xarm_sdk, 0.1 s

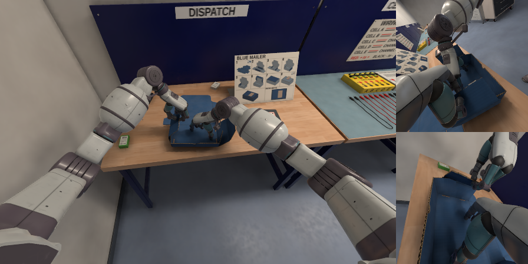R 674 17 21, 0 0 -100, 46 89 0, 70, tips 21 -3 154, 20 119 155, 9 55 85. L 683 143 111, 0 11 -99, -6 99 11, 0, tips 24 -48 130, 27 -71 137, 9 -56 78. Base. Camera 100 4 695, 65 3 -76, 5 -100 0
right.set_servo_cartesian([674.5, 16.7, 20.9, -180.0, 0.3, 152.9])
right.set_gripper_position(499)
right.move_thumb(20.8, -3.3, 153.6)
right.move_index(19.8, 119.2, 155.0)
right.move_middle(8.6, 54.8, 84.5)
left.set_servo_cartesian([683.1, 143.5, 110.7, 173.8, 0.4, -176.6])
left.set_gripper_position(0)
left.move_thumb(23.8, -47.7, 129.9)
left.move_index(26.8, -70.9, 136.6)
left.move_middle(8.8, -56.1, 78.1)
base.move(0.0, 0.0, 0.0)

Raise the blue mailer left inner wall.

right.set_servo_cartesian([672.9, 14.8, 3.0, -180.0, -0.1, 153.2])
right.set_gripper_position(392)
right.move_thumb(21.8, -0.6, 153.9)
right.move_index(21.7, 116.7, 155.3)
right.move_middle(8.6, 55.3, 83.9)
left.set_servo_cartesian([686.4, 133.6, 106.9, 174.1, -0.1, -176.8])
left.move_thumb(24.2, -49.7, 130.0)
left.move_index(27.3, -66.4, 134.7)
left.move_middle(8.9, -56.2, 78.1)
